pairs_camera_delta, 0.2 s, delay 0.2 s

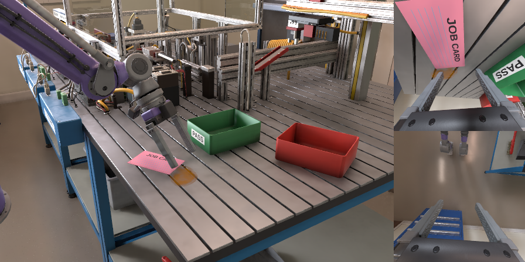R -315 73 187, 1 91 41, 86 -22 46, 80. L -36 60 895, 48 87 12, 48 -37 80, 80. Camera 451, -1 -91 -41

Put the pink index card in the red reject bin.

L: position x=-22 y=-7 z=+3
